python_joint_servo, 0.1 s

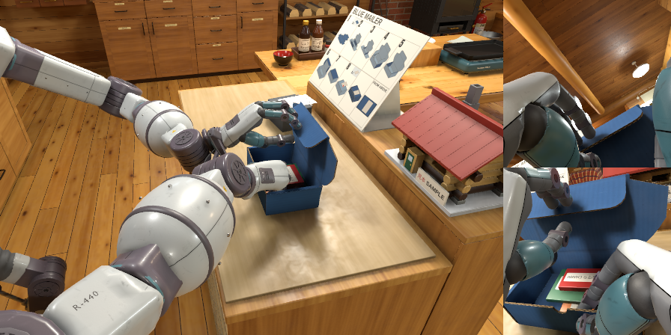R joints 97 54 -85 112 40 -33 97, 748 -66 841, 5 68 -73, 100 -7 0, 0, tips 20 45 152, 27 62 153, 5 63 153. L joints 78 30 -72 106 -56 -64 95, 833 -30 954, 95 -9 -31, -31 3 -95, 20, tips 21 -38 153, 30 -79 154, 5 -78 154. Torso joints 385. Base. Camera 538 -760 1388, 21 79 -57, 96 -26 -1
right.servo_j([1.690, 0.945, -1.484, 1.955, 0.702, -0.578, 1.684])
right.gripper.move(0.000)
right.move_thumb(0.020, 0.045, 0.152)
right.move_index(0.027, 0.062, 0.153)
right.move_middle(0.005, 0.063, 0.153)
left.servo_j([1.368, 0.517, -1.265, 1.855, -0.970, -1.121, 1.653])
left.gripper.move(0.020)
left.move_thumb(0.021, -0.038, 0.153)
left.move_index(0.030, -0.079, 0.154)
left.move_middle(0.005, -0.078, 0.154)
torso.move(0.385)
base.move(0.000, 0.000, 0.000)

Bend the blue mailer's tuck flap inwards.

right.servo_j([1.691, 0.945, -1.484, 1.955, 0.705, -0.580, 1.684])
right.move_thumb(0.020, 0.068, 0.143)
right.move_index(0.029, 0.048, 0.147)
right.move_middle(0.006, 0.054, 0.148)
left.servo_j([1.370, 0.530, -1.260, 1.893, -0.947, -1.133, 1.627])
left.gripper.move(0.019)
left.move_middle(0.006, -0.075, 0.153)
